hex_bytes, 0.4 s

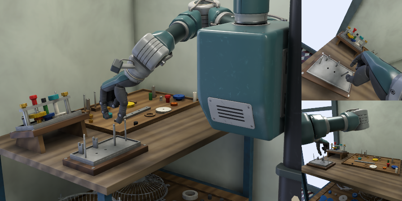R -114 408 1296, -9 100 2, -76 -8 64, 17, tips 15 25 124, 15 69 126, 7 44 74, -10 41 66, -21 39 59. Camera 518, -1 27 96, 100 3 0

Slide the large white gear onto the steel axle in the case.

7FD80D7E6800800800D30800800800800800800800800800800800800800800800
